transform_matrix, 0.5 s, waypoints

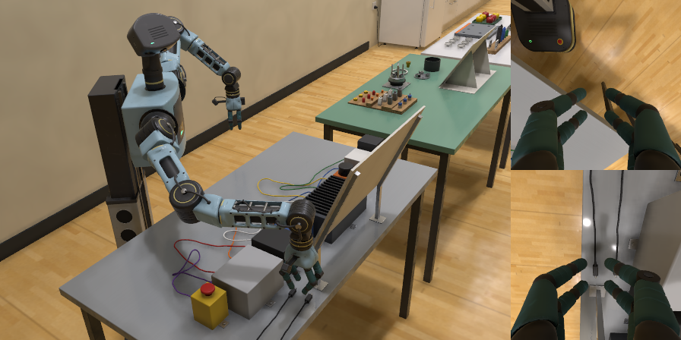R 464 -580 96, -1 1 -100, -82 57 1, 23, tips 18 -19 131, 19 19 131, -19 20 131, -19 -19 131. L 299 418 129, 0 0 -100, -1 100 0, 25, tips 18 20 131, 19 -21 131, -19 -20 131, -19 21 131. Base. Camera 343 -1633 1051, 1 87 -49, 100 -5 -6
right matrix: -0.572 -0.820 -0.006 0.464 -0.820 0.572 0.010 -0.580 -0.004 0.010 -1.000 0.096; gripper: 0.023; thumb: 0.018 -0.019 0.131; index: 0.019 0.019 0.131; middle: -0.019 0.020 0.131; ring: -0.019 -0.019 0.131
left matrix: -1.000 -0.005 0.002 0.299 -0.005 1.000 0.000 0.418 -0.002 0.000 -1.000 0.129; gripper: 0.025; thumb: 0.018 0.020 0.131; index: 0.019 -0.021 0.131; middle: -0.019 -0.020 0.131; ring: -0.019 0.021 0.131
base: 0.000 0.000 0.000

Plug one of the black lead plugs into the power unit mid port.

right matrix: -0.565 -0.825 -0.001 0.473 -0.825 0.565 0.001 -0.569 0.000 0.002 -1.000 0.019; thumb: 0.018 -0.020 0.131; index: 0.019 0.020 0.130; middle: -0.019 0.019 0.131; ring: -0.019 -0.018 0.131
left matrix: -1.000 -0.005 0.002 0.299 -0.005 1.000 0.001 0.418 -0.002 0.001 -1.000 0.129; gripper: 0.024; index: 0.019 -0.020 0.131
